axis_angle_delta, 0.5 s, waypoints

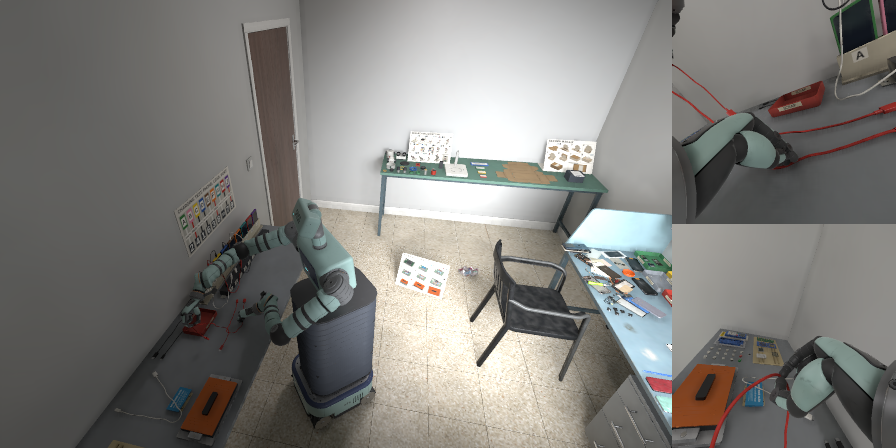R 648 14 1020, 4 60 -80, 90 33 29, 0, tips 15 31 90, 16 44 91, 5 38 54. L 439 -139 796, 27 -35 -90, -96 -1 -28, 0, tips 12 -46 101, 17 -35 103, 3 -42 106. Base. Camera 530 1112 2147, -38 -74 -55, -89 46 -1

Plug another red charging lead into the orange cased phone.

right position: 4.0 3.5 6.8; rotation: 0.35 0.25 -0.90 25.0; gripper: 0.0; thumb: 0.1 0.4 -0.2; index: 0.1 -0.4 -0.2; middle: 0.0 0.0 0.0
left position: 0.0 0.0 -0.1; rotation: -0.54 0.84 0.08 0.1; thumb: 0.5 -2.2 -1.5; index: -0.2 1.5 -0.9; middle: 0.1 1.3 -0.8
base: 0.0 0.0 0.0
